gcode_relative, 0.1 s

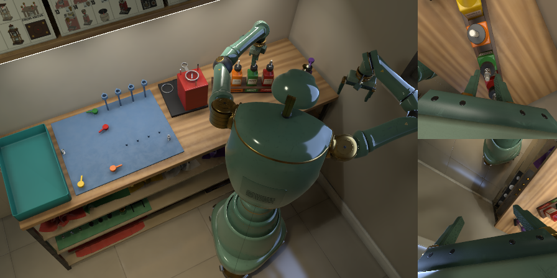R 397 -261 1186, 0 0 -100, 0 100 0, 110. L 621 226 1014, 0 0 -100, 99 -12 0, 32. Base. Camera -859 38 2451, 53 15 -83, 32 -95 4

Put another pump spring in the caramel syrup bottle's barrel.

T2 G91 G1 X-10.6 Y9.2 Z12.5 A0.0 B0.0 C0.2 S32.0
